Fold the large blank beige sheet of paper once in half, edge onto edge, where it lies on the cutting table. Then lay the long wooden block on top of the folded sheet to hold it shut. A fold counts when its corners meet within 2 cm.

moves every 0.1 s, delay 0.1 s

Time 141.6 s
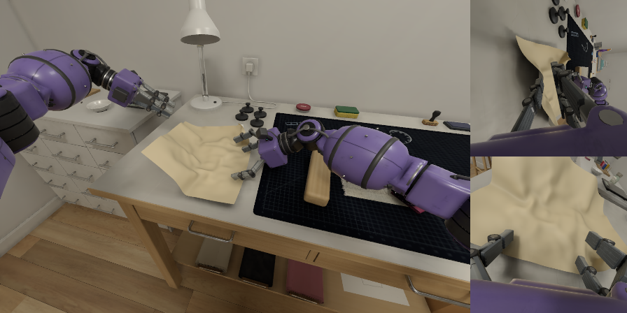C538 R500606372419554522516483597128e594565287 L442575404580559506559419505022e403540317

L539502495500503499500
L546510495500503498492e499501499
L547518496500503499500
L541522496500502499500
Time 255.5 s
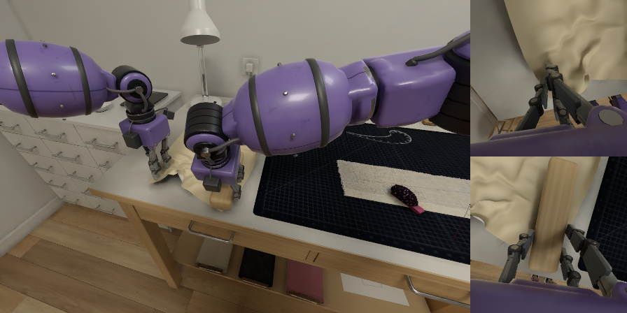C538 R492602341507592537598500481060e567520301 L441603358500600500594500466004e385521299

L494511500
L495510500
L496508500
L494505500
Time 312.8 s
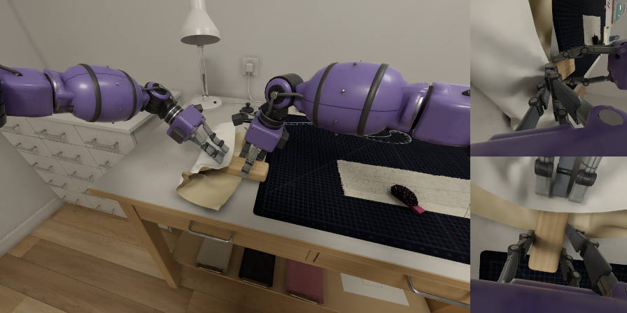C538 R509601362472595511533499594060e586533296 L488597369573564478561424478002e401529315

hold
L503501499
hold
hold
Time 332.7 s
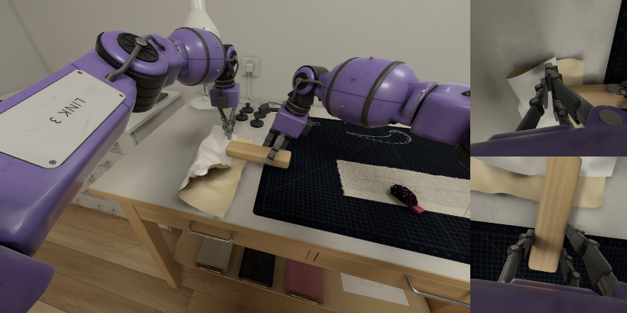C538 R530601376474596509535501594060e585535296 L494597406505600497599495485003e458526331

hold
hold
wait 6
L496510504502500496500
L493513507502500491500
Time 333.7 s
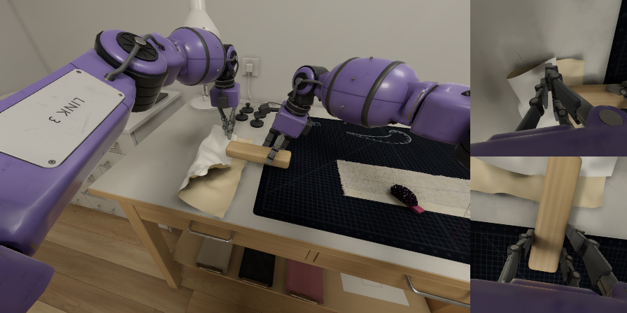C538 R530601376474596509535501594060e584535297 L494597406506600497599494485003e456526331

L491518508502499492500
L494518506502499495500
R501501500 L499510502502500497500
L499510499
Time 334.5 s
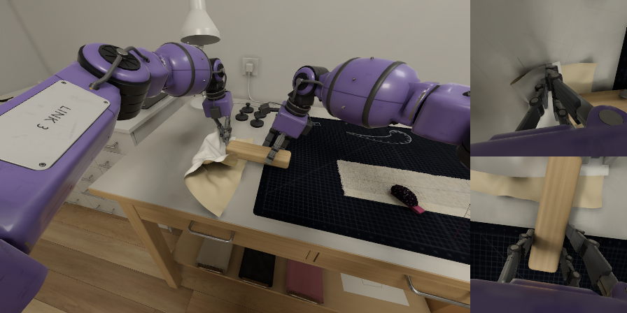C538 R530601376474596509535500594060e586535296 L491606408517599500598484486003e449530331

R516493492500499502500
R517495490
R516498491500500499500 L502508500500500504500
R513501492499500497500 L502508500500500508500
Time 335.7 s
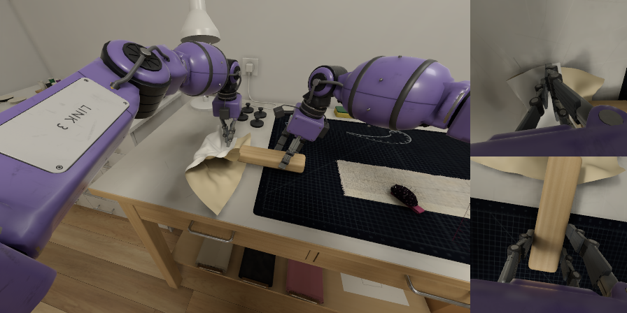C538 R540600370477597508533500594060e594533291 L494607407501600502598500481002e458529331

L510509495499503499500
L510509495500503500500
L510509495500503500500
L509509495499503499500
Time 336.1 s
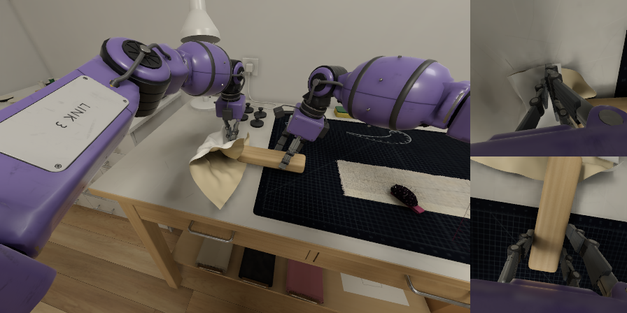C538 R540600370477597508533500594060e594533291 L497607405501600502597500477002e459528331

L507509496
hold
hold
hold
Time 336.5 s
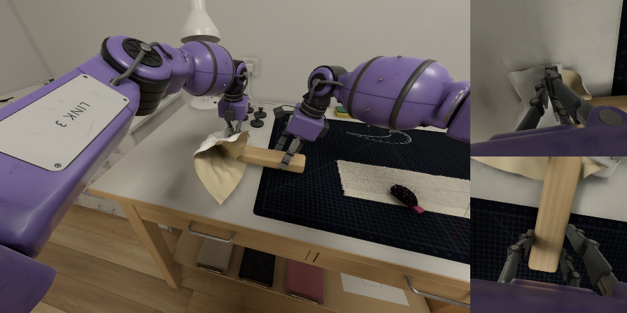C538 R540600370477597508533500594060e594533291 L499607404501600502597500475002e459528331

hold
hold
hold
L502509498499500500500
hold
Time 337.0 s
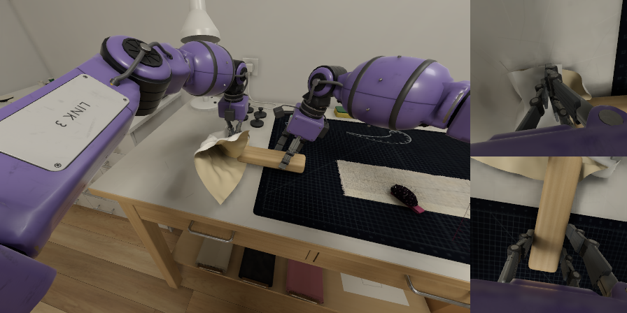C538 R540600370478597508533500594060e594533291 L499607404501600502597500475002e459528331

R501501500
R503498498500500500500
R507495496501500502500
R511493495501500503500 L499509497
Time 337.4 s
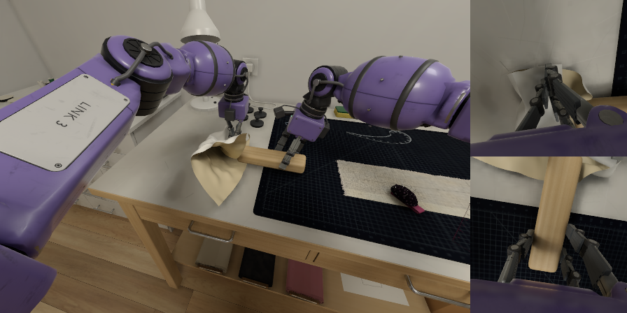C538 R541600369477597508533500594060e596533290 L499607404501600502597500475002e459528331

R516492495501500504500 L496509496
R520494495 L493509496
R523495495501500503500 L491508496
R524496495 L491508496
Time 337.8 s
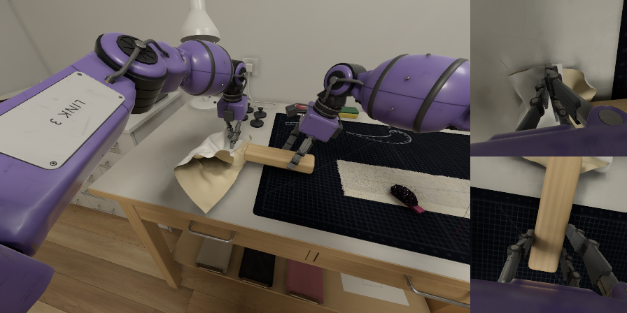C538 R548597366474596509533500594060e603532284 L497607403501600502597499475002e456526331

R524495496 L492508497
R522492499500500501500 L494509498
R520489502
R518485506500500501500e502493497
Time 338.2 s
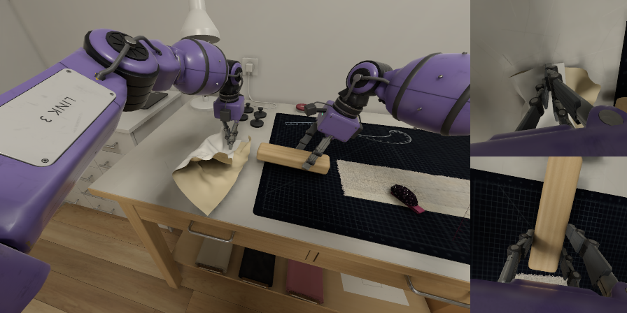C538 R558595364472596510533500594060e607532280 L495607403502600501597499476002e454526331

R514484508e498491501
R508490506
R502497502
hold
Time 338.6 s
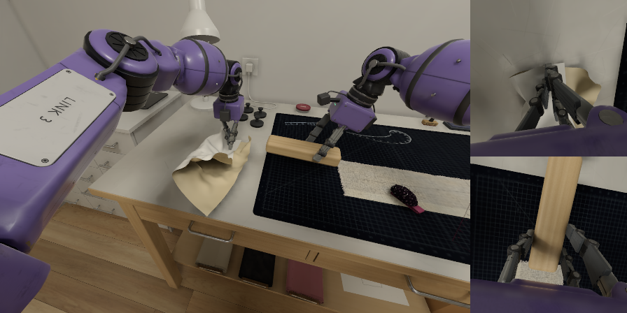C538 R563590367472595509533501594060e606530281 L495607403502600501597499476002e454526331

hold
R486499498500501501500
R471499495
R465500494
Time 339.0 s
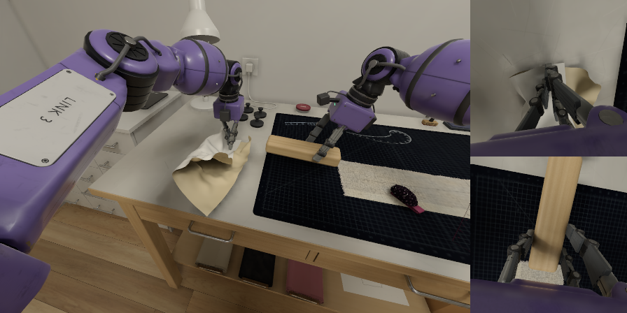C538 R559590366471595510534501594060e606529281 L495607403502600501597499476002e454526331

R467501495500501500500
R470504498
R472506501
R476508503500500500500
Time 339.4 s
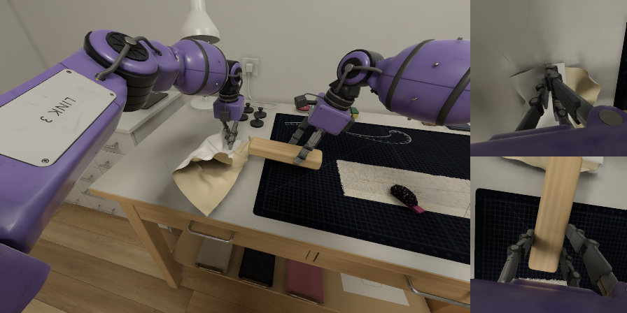C538 R545591364473596510535500594060e602529285 L495607403502600501597499476002e454526331

R480510504
R486512504499500499500
R491514503499501499500
R496513505
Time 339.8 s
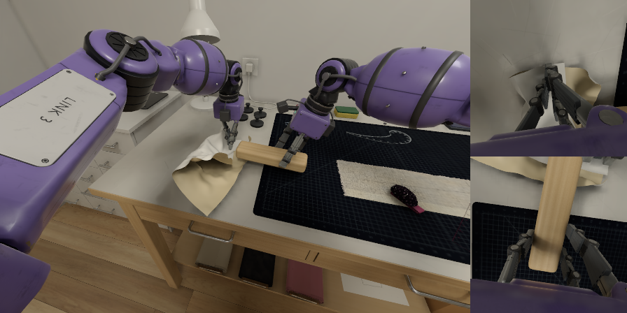C538 R538596365475596509535501594060e597532288 L495607403502600501597499476002e454526331

R501510508500501500500
R504506513
R505503516
R507502518500501499500
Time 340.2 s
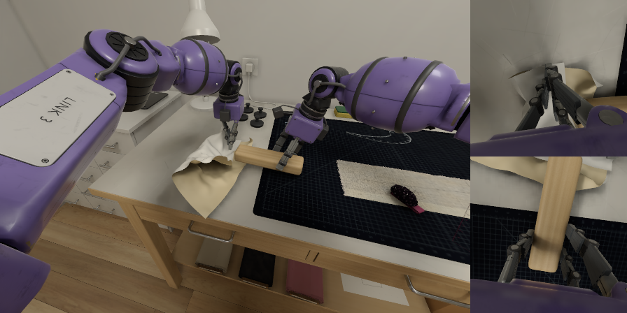C538 R538600369475596509536501593060e594534291 L495607403502600501597499476002e454526331

R507500518
R507499518
R507500518
R507500518
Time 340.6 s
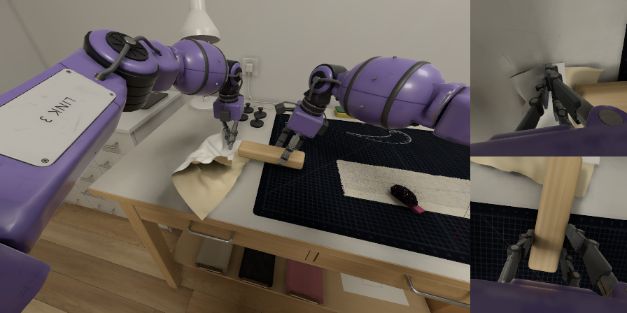C538 R541600377475597509536501593060e588536294 L495607403502600501597499476002e454526331

R506500517500500499500
R504501514500500498500
R501503510500500497500
R501503505500500497500
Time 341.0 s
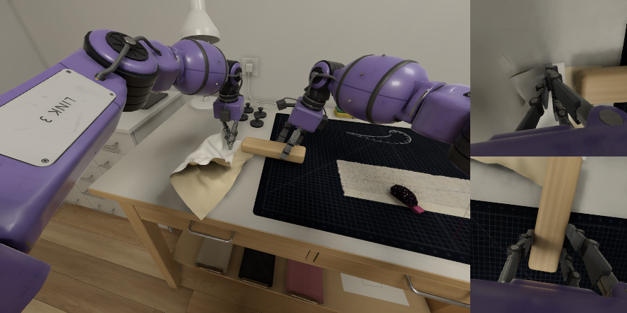C538 R544601383477597508536501593060e582537298 L495607403502600501597499476002e454526331

hold
hold
hold
hold
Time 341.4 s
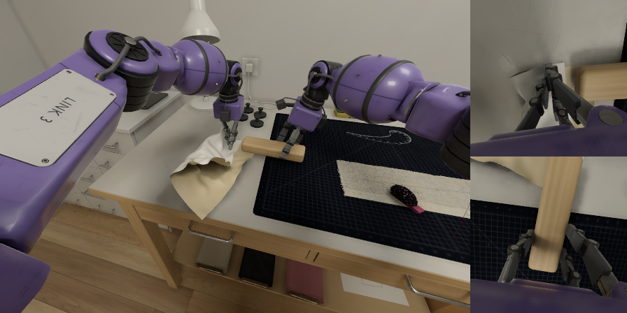C538 R544601384477597509536500593060e582537298 L495607403502600501597499476002e454526331

hold
L501509498
L503509497500501500500
L505509496
L506509496500501500500
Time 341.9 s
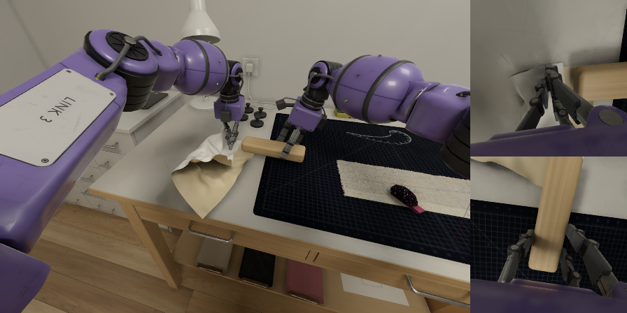C538 R544601384477597509536500593060e582537298 L496607402502600501597498475002e454526331

R500502501499501498500 L508509495
L509509495499501499500
L509509495499501499500
L508509496
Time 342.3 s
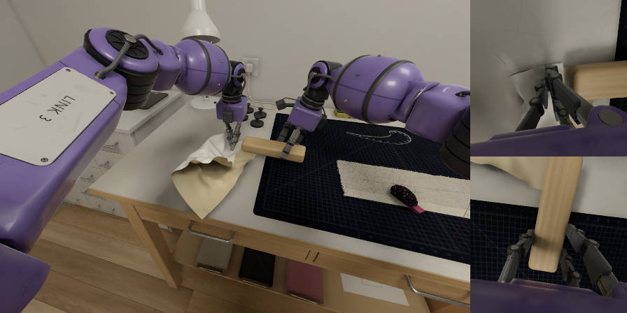C538 R544601384478597509537500593060e582537298 L498607401502600501597498474003e454525331

L507509497
L505509497499501499500
hold
L503509499
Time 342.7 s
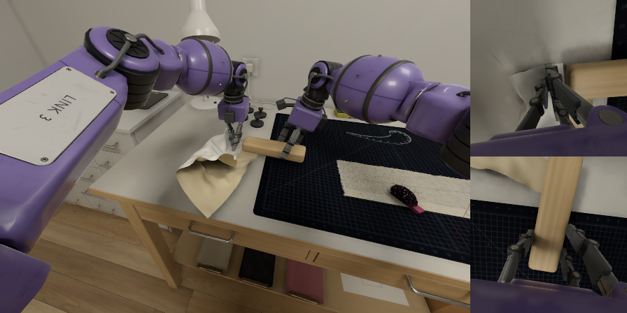C538 R544601384478597509537500593060e582537298 L499607400502600501596498474003e455525331

hold
hold
hold
hold
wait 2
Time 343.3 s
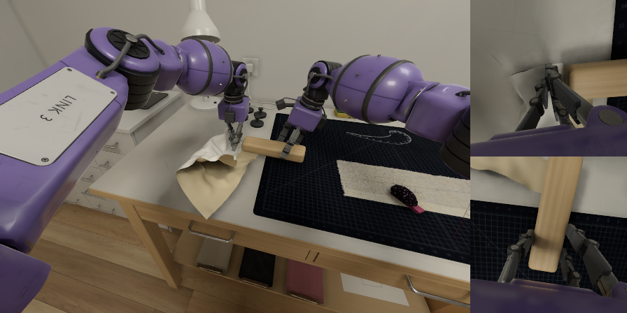C538 R544601384478597509537500593060e582537298 L500607400502600501596498473002e455525331

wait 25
R504498499 L502510499
R507496497500500500500 L502511499
R510496496 L501512499
R510498497500500500500 L501513499
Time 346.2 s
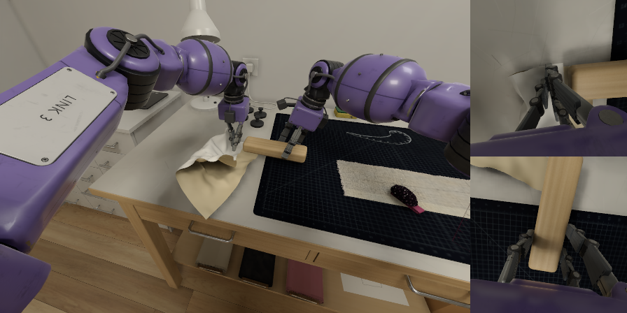C538 R546600382479597509537500593060e585536297 L500607400502600501596498473002e455525331

R508502498499500499500 L501514499e501501499
R504504499498500498500 L501515499e501503500
R502503501499500498500 L503516498
L506516497
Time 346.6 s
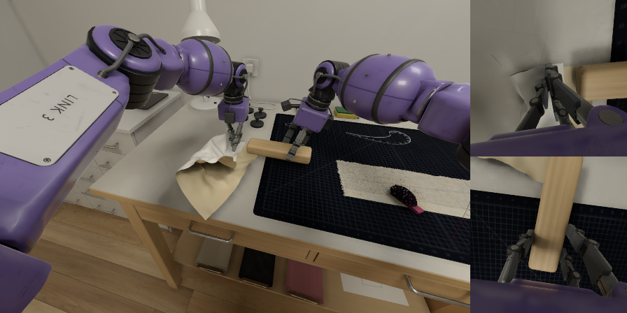C538 R548600381480598508537500593060e586536296 L500607401503600501596498474002e456525331

L509516495
L510516494499501500500
L510516494
L510516494499501499500
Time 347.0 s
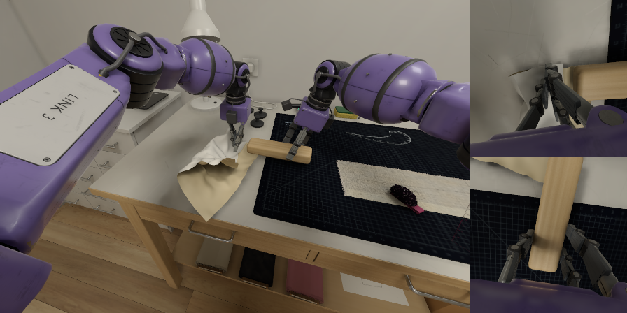C538 R549600381480598508536500593060e586536296 L502607400502600501596499473002e457524331

R501503502 L510516494
L510516495499501499500
L508516496
hold
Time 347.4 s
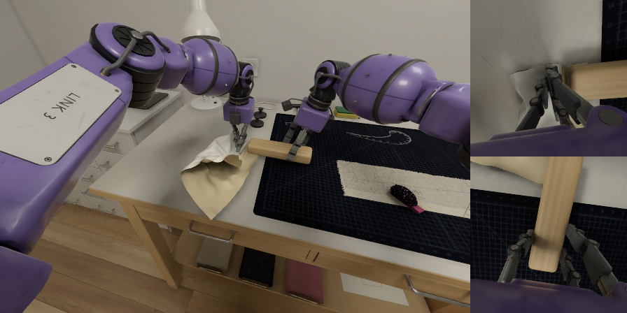C538 R549600381480598508536500593060e586536296 L505607398502600501596499472002e458524331

hold
hold
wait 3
R501500501500500500500 L502514498
R501498500500500501500 L501512500499499499500
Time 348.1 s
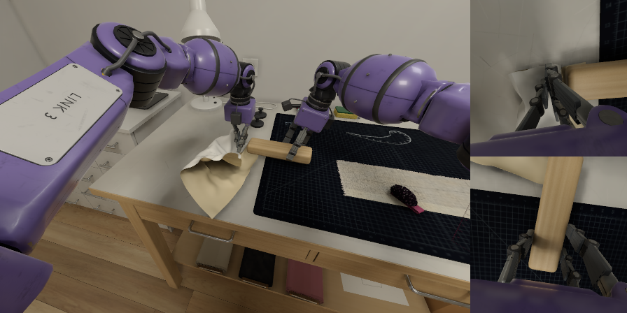C538 R549600381479598508536500593060e587536296 L505607398502600501596499472002e458524331

R500496499501501502500 L499511501
R498495498501501503500e507494497 L496510502
R498497498 L493509504500499500500
R497498499500501502500 L490508506
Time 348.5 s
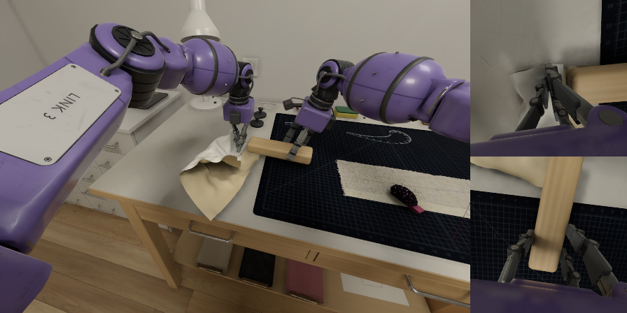C538 R548599379478597509537500593060e589534294 L503607399502600500596498473002e457524331

R496499499 L488508506
R496500498501501501500 L487508506501500501500
R496500497501501501500 L486508506
R497500497500501501500 L486507506
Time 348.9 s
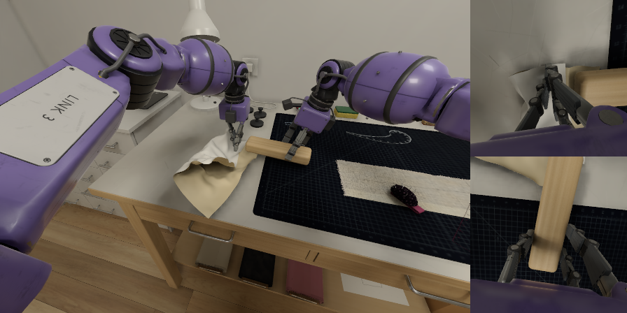C538 R546599378477597510539500592060e590534293 L499607401502600500596498474002e455525331

L489503505500500500500
L492498505500500498500
R500499501 L494492504500500496500
L495487502500500495500
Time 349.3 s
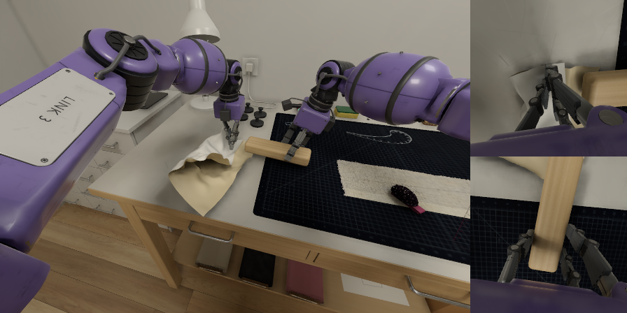C538 R546599377476597510539501592060e591534292 L496605402505600499596495474003e452525330

L494483501499500495500
L492482502499500495500
L491482502498500494500
L490481502498501493500
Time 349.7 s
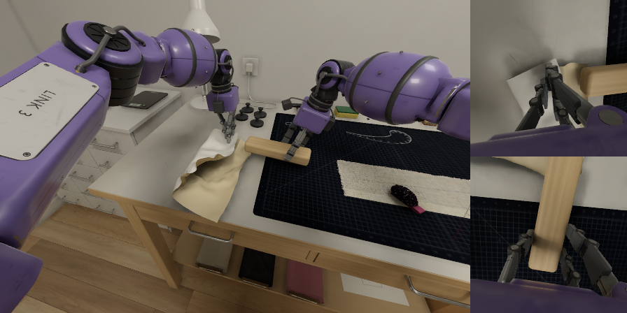C538 R546599377476597510539500592060e591533293 L493598403514599498596486474003e447523330

L488479502498501493500
L487477501498500493500
L484474501498500493500
L482472501498500493500
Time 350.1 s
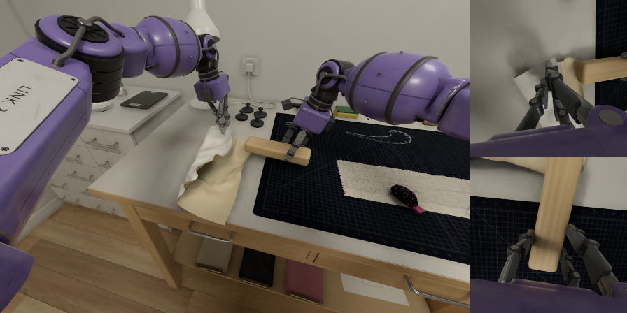C538 R546599377476597510539500592060e591534293 L487587404524597495593475474003e441521329

L481471500498500493500
L483473500498500494500
L489483500499500496500
hold
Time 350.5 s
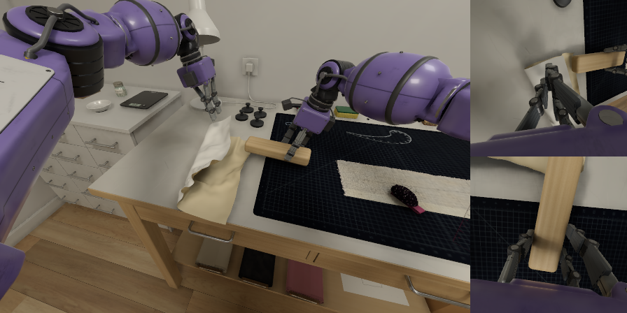C538 R546599378477597510539500592060e591534293 L480577404533594493591467474003e436519328

hold
hold
hold
hold
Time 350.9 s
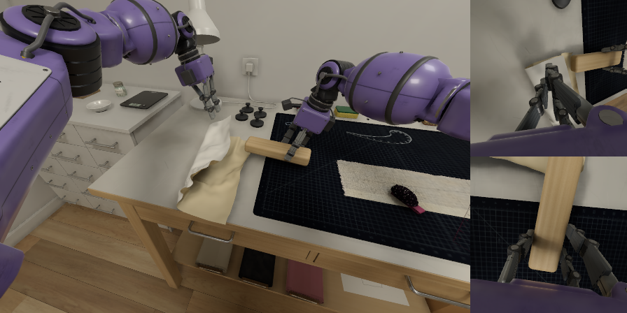C538 R546599377477597510539500592060e591534293 L480577404533594493591466474003e436519327

R500499499
L500500499
R501499499
hold
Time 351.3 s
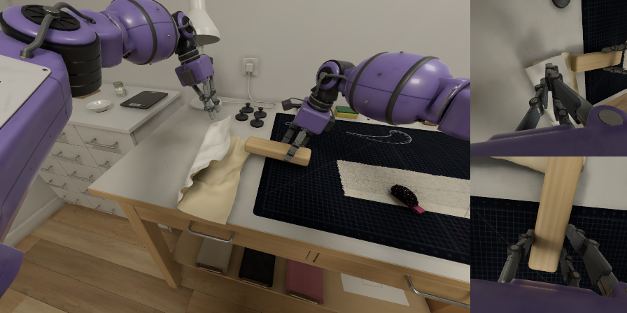C538 R546599377477597510539500592060e591534293 L480577404533594493591467474003e436518327

hold
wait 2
R496493502 L485504500500497494500
R492488505501500501500 L472509501501495488500e461506490
R486488508 L466514501501494485500e458510489
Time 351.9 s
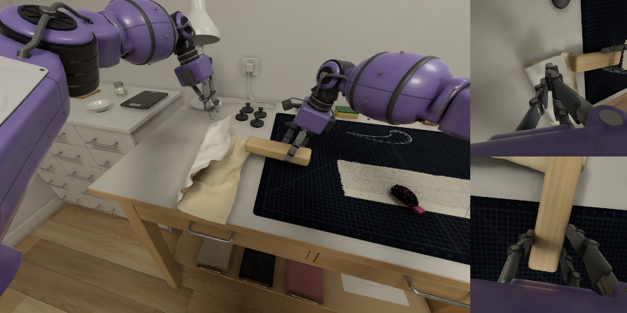C538 R545597378476597510539500592060e589533293 L476578404538592494589462477003e427520326

R483492509500499500500 L472517500501495484500e463515490
R485498508499499499500 L481523500501497484500
R487501507500499499500 L487525501500498485500
R490507504500499498500 L493527499499498488500
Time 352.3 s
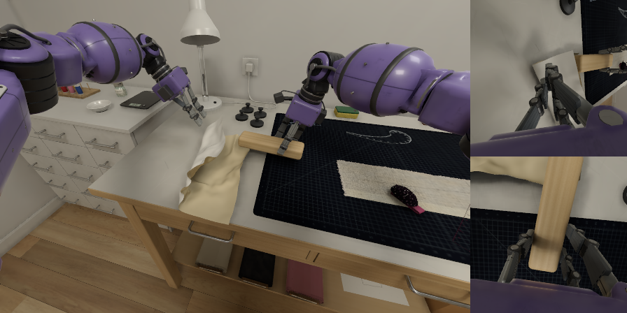C538 R539595382477597509539501592060e582533297 L466586404559581498579442481003e415528323

R494509503499500497500 L499525498500498491500
R497510501499500497500 L506522497500499493500
R498510501499500497500 L509519497500500495500
R499507500 L507512498
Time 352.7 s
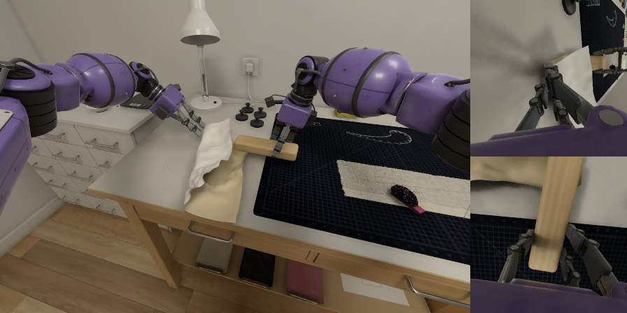C538 R537599383482598508538500592060e577534299 L466597403569572499571432483003e413536322

hold
R501502499
hold
hold
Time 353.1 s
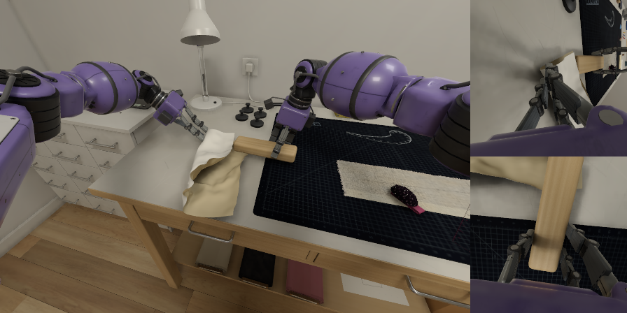C538 R536600383481598508538500592060e578535299 L467599403570572499571431483003e413537323

hold
L501500501
hold
hold
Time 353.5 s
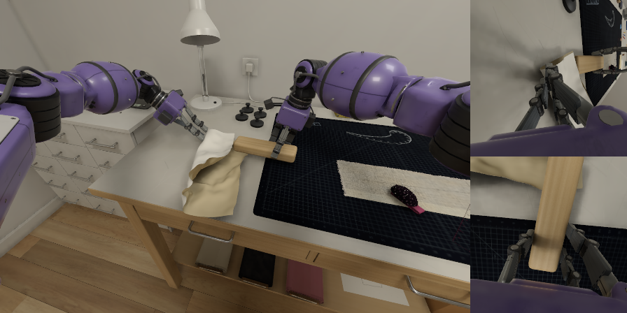C538 R536600383481598508538500592060e578535299 L468599403570572499571431483003e413537323

hold
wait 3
L494498501500499501500
R501500500 L488496501500498501500
R503494500500499501500 L485495501500498501500
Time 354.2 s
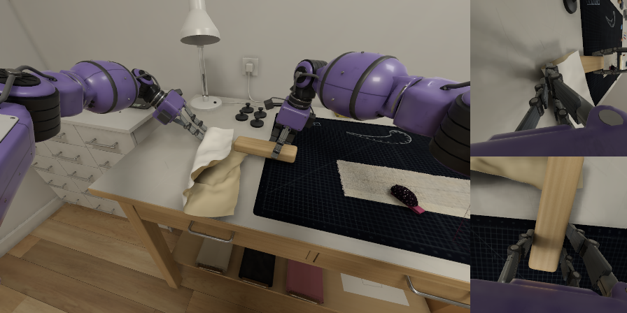C538 R536600383481598508538500592060e578535299 L465598404569572499571432484003e412536322

R506488500501499503500 L485496501500498502500
R506481502502498505500 L486495501500497502500
R505479504502497505500 L488495501500497501500
R503486503 L491497500
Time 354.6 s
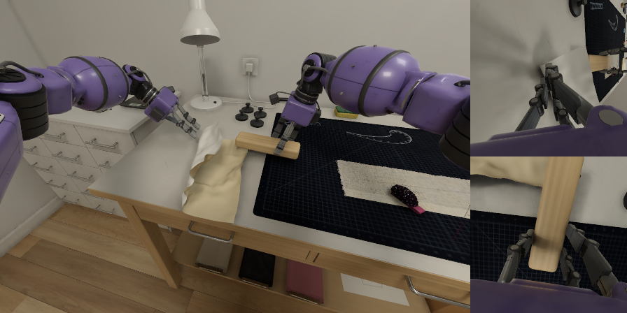C538 R539594384476597508535501594060e580533298 L459596404567574502573433487003e409534320

hold
L500501500
hold
hold
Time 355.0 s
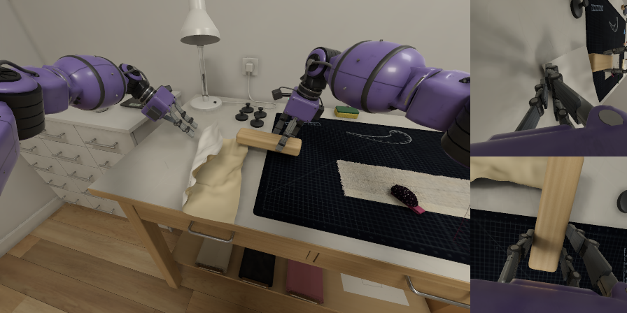C538 R539594384475596509535501594060e580533298 L458596404567574502574433487003e409534320

hold
R500498500
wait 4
R489499501
R479499503
